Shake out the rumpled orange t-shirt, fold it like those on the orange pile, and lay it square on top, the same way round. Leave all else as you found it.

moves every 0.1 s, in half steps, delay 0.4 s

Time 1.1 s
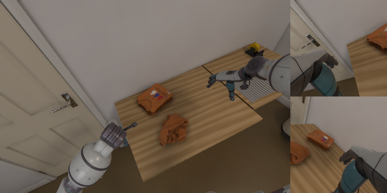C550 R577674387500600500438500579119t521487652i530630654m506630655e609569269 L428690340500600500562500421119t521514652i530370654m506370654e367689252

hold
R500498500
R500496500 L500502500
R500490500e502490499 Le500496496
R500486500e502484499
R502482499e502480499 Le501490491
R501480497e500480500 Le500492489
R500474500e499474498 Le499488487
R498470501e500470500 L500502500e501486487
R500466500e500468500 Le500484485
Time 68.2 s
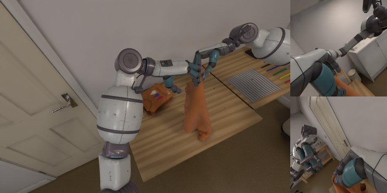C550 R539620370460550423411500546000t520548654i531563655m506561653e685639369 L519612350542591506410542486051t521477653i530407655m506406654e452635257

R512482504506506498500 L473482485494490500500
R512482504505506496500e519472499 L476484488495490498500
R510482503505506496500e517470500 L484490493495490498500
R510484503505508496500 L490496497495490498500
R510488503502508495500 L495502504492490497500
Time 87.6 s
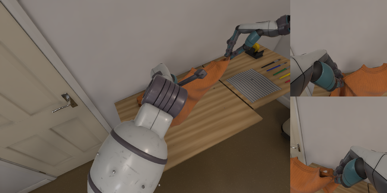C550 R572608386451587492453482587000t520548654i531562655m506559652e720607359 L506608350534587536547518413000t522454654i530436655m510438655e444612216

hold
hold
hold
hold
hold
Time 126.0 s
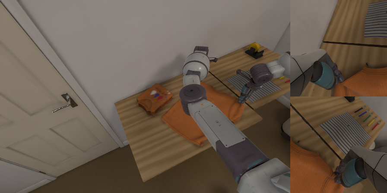C550 R622718398464589471570546555000t521549654i531563655m506559652e724609374 L570718457483591461464457417000t517439649i530444653m508433658e530641352

R504512505e498502501 L504512505
R501508502t505538482i497473487e498502501 L501508504t509475487i498519490m499518490
Rt503526488i498485493m500500498 Lt507488494i499508496m499510494
R500502500t501500497i499508500m499515501 Lt505513502i500485503m500492499
Rt500482499i499520499m499525502 Lt506523503i500473502m503482498
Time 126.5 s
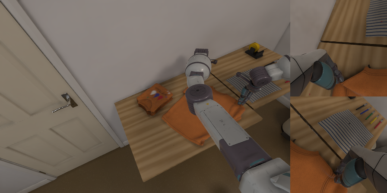C550 R624724399464589471570547555000t521549654i531563655m506559652e724612374 L572724460483590461464457417000t517439649i530444653m508433658e537643354

Rt500478500i499522500m500523502 Lt504532505i501472502m500483498
Rt500479501i500519499m500516501 Li500479502m500488499
Rt500491501i500508500 Lt501515502i499490501m500494500
Rt500499500i500501499m500502500 Lt501505500i499495500
Ri500499500
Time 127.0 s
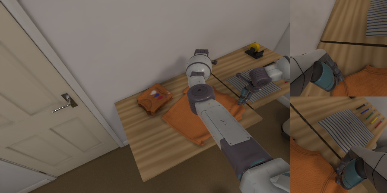C550 R624725400464589471570546555003t521547652i530570655m506572653e724612374 L572725460483591461464458417000t516441648i530439652m506427656e539644354

hold
hold
hold
hold
hold
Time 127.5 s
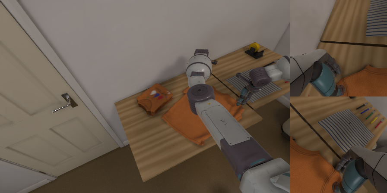C550 R624725400463589471570546555038t521529653i530587654m506587654e724612374 L572725460483591461464458417037t521471653i530413655m505414655e539644354

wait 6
R506496504 L503496503
R509492507 L506490509
R515486511 L512484513
R518482512 L516480513
R519478516 L514478514
R517476515498500501500 L513476516
R513474510 L508476514
R509472505e510482494 L506474510
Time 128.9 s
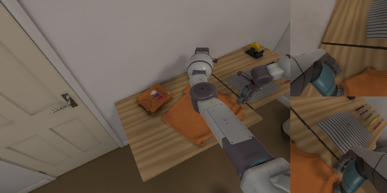C550 R626723401463589471570546555038t521529653i530587654m506587654e726612373 L573722462483591461464458417037t521471653i530413655m506414655e542642355

R503468503501496497500e505478496 L501472502502500499500e475484502
R498466501505492496500e499480498 L498468494506498498500
R494460500508486493500e494474502 L491456488509496496500
R491460495509482490500 L492456480513496495500
R489458494511478489500 L490460476514496492500
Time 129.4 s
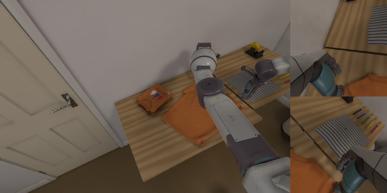C550 R630716404463588471569547555038t521529653i530587654m506587654e730608371 L576716465483591461464458417037t521471653i530413655m506414655e549638357

R486450497513476488500 L490452480516496491500
R489458494513478488500 L492458480514494492500
R491466495511480489500 L496466478512494493500
R497472497509484490500e488476503 L495472483510496494500
R499480496506488493500e492480501 L496480489507498495500
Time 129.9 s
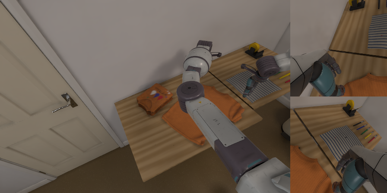C550 R628705404474593474563537569038t521529653i530587654m506587654e729602371 L574705462487595471465468412037t521471653i530413655m506414655e526636353

R499490498503492497500 L498490494
L500506496499500498500
hold
hold
hold
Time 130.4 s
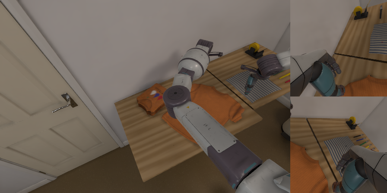C550 R627697403485597479554526580038t521529653i530587654m506587654e726596372 L573697458493598481467479408037t521471653i530413655m506414655e511634346

hold
R496498501502498499500 L490500491502496499500t500497500i500503500m500503499
R493498505502494499500 L480500482503492501500t500496500i500502500m500502500
R488498507504490499500 L468500470504490500500t501490499i500505499m500504499
R487496510504488499500 L464498463504488499500t500499500i500502500m500501500e442496467
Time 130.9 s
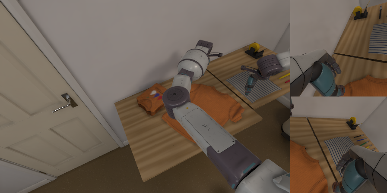C550 R628698403486597479554526580038t521529653i530587654m506587654e726596372 L573698458493598480467479408037t521471653i530413655m506414655e510635346

R484496513506486498500 L452500455504486499500t500497499i500503499m500502499
R482496514506482498500 L447498448506484498500t499504501i500499501m500499501
R478498515506480498500 L439498440506480498500m500499500
R477498518507480497500 L436496437506480500500
R477498518507480497500e481490507 L434498438506478500500t500501500e426496435
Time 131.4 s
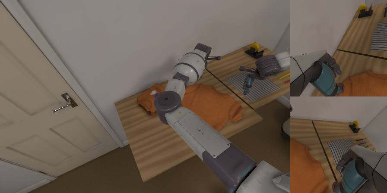C550 R625697405489597480548523585038t521529653i530587654m506587654e724596373 L567697451495598483475482405027t522465653i530417654m506417654e501635341

R478498520508478499500e483490507 L433500436506478500500e430496433
R474498521508476499500 L433498434506478500500e432498428
R471498520508476499500 L431498431506478500500e435502425
R470496521510476498500 L430496433506476500500e442500424
R470498521508476499500 L432500437506476500500e448500428
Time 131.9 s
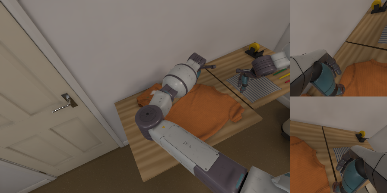C550 R620696409495599484532517593038t521529653i530587654m506587654e720594375 L551697435498599490493489401032t521468653i530416655m506416654e481636325

R468500523508476499500 L437498445506478500500e457498435
R468502523506478500500 L443500450504480500500e464500441
R469498525506478500500 L447498454503480501500e470496447
R471500525504478500500 L451502457503480501500e474498452
R464502528505478502500 L455502462503482501500e479498459
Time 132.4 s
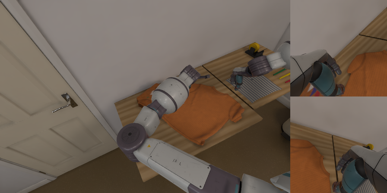C550 R612696415499600491510509599038t521529653i530587654m506587654e716593377 L533696418500600497514497401032t521468653i530416655m506416654e464635305

R455510529505480502500 L458506465503482501500e484500465
R442514534505478502500 L459510469503480503500
R434518539505476502500 L458518470501480504500
R428522542505474502500 L458524470501480502500
R423524539506474504500e442518521 L460526471503480501500
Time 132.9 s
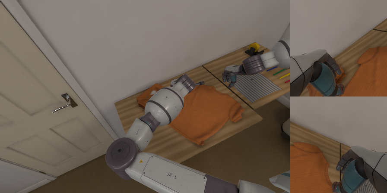C550 R603696422501600495490505599038t521529653i530587654m506587654e711593379 L520696407500600501531501405032t521468653i530416655m506416654e456635291

R419528541504474505500e437518521 L464530469503480503500
R417530546503474503500e433524520 L464528469503480503500
R419532550505474502500e432528519 L464528469503482503500
R421528551506476504500e435528515 L465528473503482501500
R426524547506478504500e438526512 L469528476501484502500
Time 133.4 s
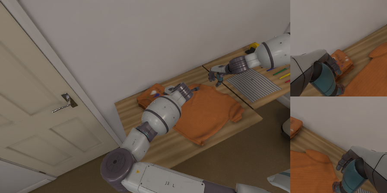C550 R585702432500600499468501595038t521529653i530587654m506587654e697597384 L509701399498600504548504413032t521468653i530416655m506416654e453637281

R432520545504480505500e437524510 L470526480501484502500
R438520540503482503500e440522507 L476524484501486502500
R446520532503486503500e446520504 L480520487501490502500
R458514523503490503500e460518503 L483516490501492502500
R472512516503492501500 L486512493501494502500
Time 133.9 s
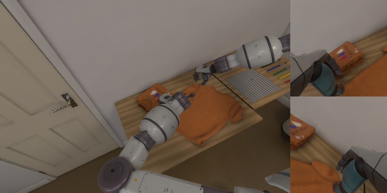C550 R564709445499600502447497585038t521529653i530587654m506587654e679603389 L500709391496600506562507422032t521468653i530416655m506416654e451640274

R486506508 L494506496
hold
R500498500501500502500
hold
R500502500 L500502500
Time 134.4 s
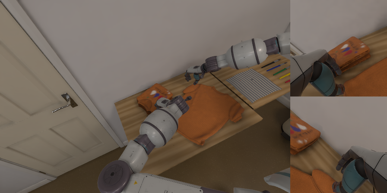C550 R552714452498600504438496579038t521529653i530587654m506587654e666607390 L495713388494600506568509427032t521468653i530416655m506416654e451641272

R500506500 L498506501
R500510500 L497510503
R501514502499500498500 L495516504499500498500
R501520502497500499500 L495520504
R499524503497500499500 L497524503499498498500
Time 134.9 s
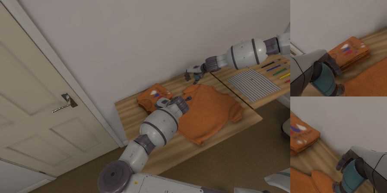C550 R552714452497600504438495578038t521529653i530587654m506587654e665608390 L495714388494600506568509427032t521468653i530416655m506416654e451641272

R499526503 L500524504499500498500e503502507
R497528503499500498500 L498524505497500499500
R498530505497500499500e480514499 L498526505497500499500
R499532503497500499500 L497530503497500497500
R499530503499500498500 L495526504
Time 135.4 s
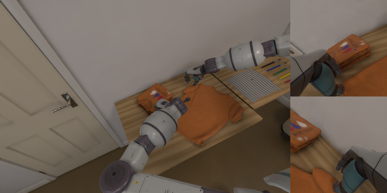C550 R552718452498600503438497578038t521529653i530587654m506587654e664611390 L494719389495600505569507428032t521468653i530416655m506416654e451643272

R496526501499500498500 L493524503499500498500
R496518501499500498500 L494522502499500498500
R499514503 L496518501m500500501
R499512503 L499516503
R498506501498500501500
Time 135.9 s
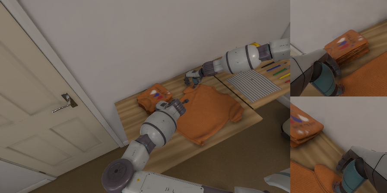C550 R552726453499600501438499578038t521529653i530587654m506587654e660615390 L493725390497600503568505427031t521468653i530416655m506416654e452644274

hold
R499504503500500500500 Lm501499500
hold
R500504500i500499500m500499500 Lt501498500i500503500m500501500
Rt501500500i500500501m500501500 L500502500i500503499
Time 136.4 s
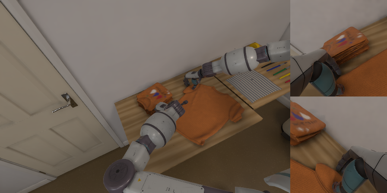C550 R551729453500600500438500579038t521529653i530587654m506587654e658617390 L493729391497600503568504427031t521468653i530416655m506417655e453646274

Rt501507499i500496499m500498500 Lt501493499i500505499m500503499
R501504502t501500500i500499500m500499500 Lt501489498i500507498m500505499
Rt501500500i500498499m500500501 L500502500t500499500i500499500m500501500
Rt501508499i500493499m500498500 L500502500t500503501
Rt500499501i500500501m500499500 Lt499507501i500496501m500498500
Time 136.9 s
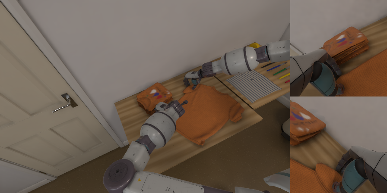C550 R551729453500600500438500579037t521529653i530587655m506587654e658618390 L493729390497600503568504427028t521467653i530419654m506418655e453646274

Rt500501500i500501500 Lt500506501
Rt501505499i500498499m500496499 Lt500506501m500499500
Rt501509498i500493498m500495499
Rt501510498i500492499m500495499 Lt500501501i500501500m500501500
Rt501516496i500490498m500494499 Lt500498500m500501500
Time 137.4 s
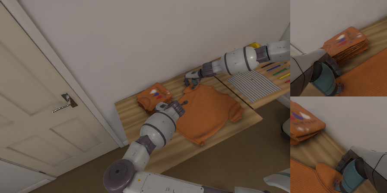C550 R551729453500600500438500579030t521534653i530582654m506585654e658618390 L493729390497600503568504427025t521464653i530419654m506419654e453646274

R501500502t501514497i500491498m500494499 L500504500t501491498i500505499m500502499
Rt501508498i500495499m500496499 Lt500499500i500499500m500499500
R501500502t500499501i500500501m500498500 Lt501494499i500503500m500502500
Rt499496502i500501501 Lt501492498i500504499m500503499
Rt499496502i500501501m500500501 Lt502484495i500511497m500506498
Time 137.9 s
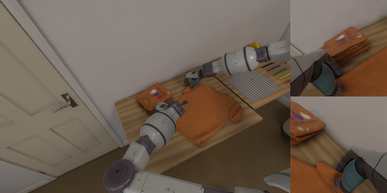C550 R551729453500600500438500578009t522546650i530573652m506578653e658618390 L493729390498600503568504427026t521465653i530419654m506420654e453646274

R502502499t499494502i500503501m500502501 L499502498t502479493i500514495m500508497
Rt499493502i500505501m500503501 Lt502476490i500516494m500509497
R501502497t500498501i500501500m500501500
Rt500503500i500497500m500498500 L502500499t502483493
Rt501507499i500494499 Lt501486495i499512496m500502500
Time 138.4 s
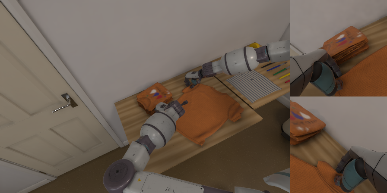C550 R551729453500600500438500578007t522546651i530573653m506575653e659618390 L493729390497600503568504427005t523451650i530428652m506424653e453646274

L500500500t501489497i499510497m500501501
Rt501507498i500496498m500497499 Lt501490497
R500502500t501509497i500494498m500496499 Li499511497
R501502497t501511496i500493498m500495499 Lt501487495i499514496m500503499
Rt502520491i499486495m500493497 L502500499t502485494m500504499
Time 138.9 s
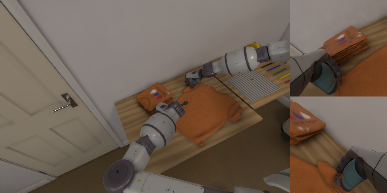C550 R552729453500600500438500578005t522548651i530571653m506575654e659618390 L493729390497600503568504427000t523446649i530428653m506431651e453646274

Rt503522490i499484494m500493497 L501500497t502485494i500514495
R500502500t503521491i499485494 Lt502485495
Rt503519492m501497499 Lt501487496i500513496
Rt503523490i500483493m501495498 Lt502483493i499515494m501503499
R502502499t504526488i500480492m501494498 L502500499t503475488i499522491m501507498
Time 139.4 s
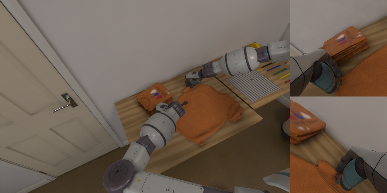C550 R552729452500600500438500579000t522551650i530570653m506569652e659618390 L493729390497600503568504427000t522447650i529429654m506433651e453646273

Rt504527488 Lt503473487i499523490m501507497
Ri498479491m500493497 Lm500507497
Rt503528487 L500502500t503473487m500507497
Ri498478491m500492497 Lt503473487
Li497522491
Lt503473487m501507497
